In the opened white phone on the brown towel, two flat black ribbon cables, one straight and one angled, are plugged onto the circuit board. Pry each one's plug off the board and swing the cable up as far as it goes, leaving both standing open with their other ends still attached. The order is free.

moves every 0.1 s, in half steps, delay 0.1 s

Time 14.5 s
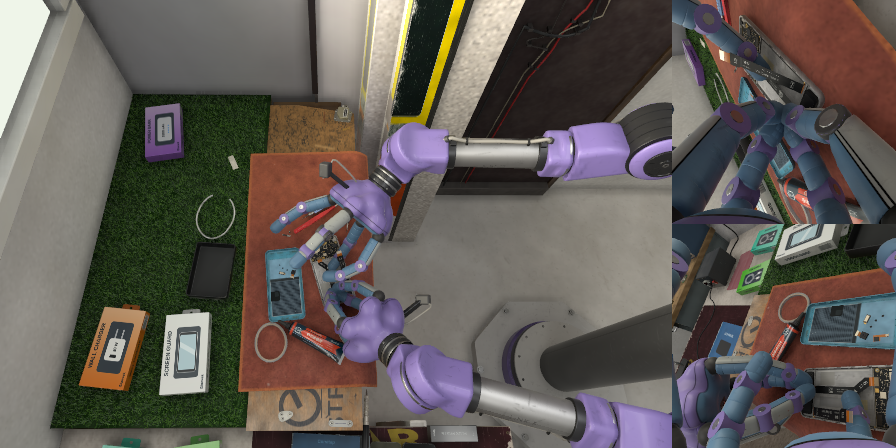C565 R496689319437541433528591530195t500390679i609500679m500611678r470500679 L506713310450557566580558510000t500507679i510499680m500491679r490499680

R500490500
R506492504495500504500 L502500499
R510488509489500509500 L501492497
R516486512484500514500 L508482488
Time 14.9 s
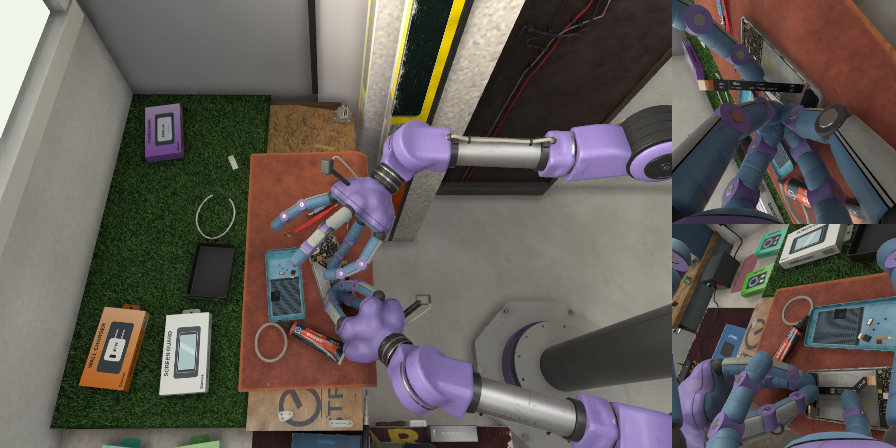C565 R497687320437538433526593528195t500390679i609500679m500610679r470500679 L506712310451557566581558510000t500507679i510499680m500491679r490499680

R519482513481500517500 L512472473
R523482514478500520500 L518468451
R524482516476500524500 L521468434
R527484512474500525500 L519470419
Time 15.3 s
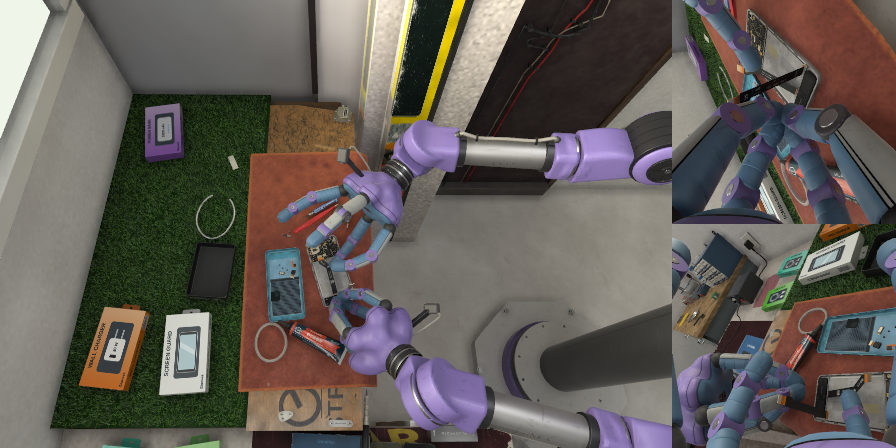C565 R501682323433520429514598515195t500390679i609500679m500610679r470500679 L509707303451557565581558510000t500507679i510499680m500491679r490499680

R529486511474500525500 L517474414
R530490509474500525500 L512480412
R529496507474500525500 L508488418
R521494497481500517500 L502492449
